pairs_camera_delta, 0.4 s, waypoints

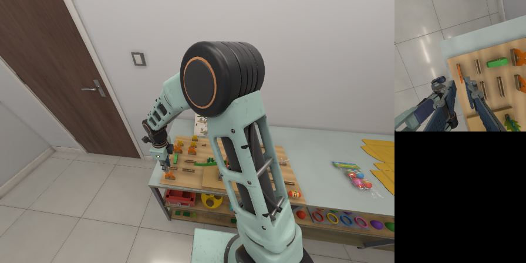R -156 178 674, 0 73 69, 14 -68 72, 22. Base. Camera 735, 0 -73 -68

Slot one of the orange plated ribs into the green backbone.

position x=+1 y=+33 z=+31 rotation rx=+0.0 ry=+0.0 rz=+0.1 | base forward=+0 left=+0 turn_left=+0.0
